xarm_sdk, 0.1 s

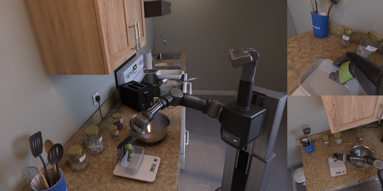R 657 -231 62, 19 43 -88, 75 -64 -15, 19, tips 16 33 113, 25 68 113, 7 68 114, -11 68 111, -28 67 99. Camera 929 481 756, -46 -79 -41, -85 53 -7
arm.set_servo_cartesian([657.5, -231.2, 61.6, -170.3, -26.3, 45.3])
arm.set_gripper_position(195)
arm.move_thumb(16.1, 32.7, 113.3)
arm.move_index(25.1, 68.1, 113.4)
arm.move_middle(6.6, 68.0, 114.2)
arm.move_ring(-10.9, 68.4, 111.3)
arm.move_little(-27.5, 67.0, 99.5)

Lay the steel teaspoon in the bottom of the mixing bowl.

arm.set_servo_cartesian([656.4, -231.9, 81.9, -170.3, -26.3, 45.3])
arm.set_gripper_position(264)
arm.move_thumb(16.4, 29.1, 112.9)
arm.move_index(25.0, 71.4, 114.1)
arm.move_middle(6.6, 71.6, 114.3)
arm.move_ring(-10.9, 72.2, 111.3)
arm.move_little(-27.3, 73.4, 99.4)
